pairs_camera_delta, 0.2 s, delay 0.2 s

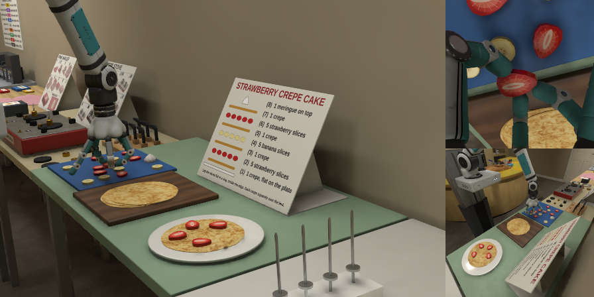R -316 51 1778, 6 96 27, 75 14 -64, 30, tips 0 -26 132, 105 -34 136, 13 17 132, -12 18 133, -106 -34 136. Base. Camera 544, -6 -96 -26

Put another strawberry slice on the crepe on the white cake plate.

position x=+57 y=+18 z=-80 rotation rx=-0.6 ry=-0.7 rz=-0.4 grip=-3 thumb thumb_x=+0 thumb_y=+2 thumb_z=-1 index index_x=+0 index_y=+0 index_z=+0 middle middle_x=-1 middle_y=+0 middle_z=-1 ring ring_x=+1 ring_y=-1 ring_z=-1 little little_x=-3 little_y=-1 little_z=-2 | base forward=+0 left=+0 turn_left=+0.0
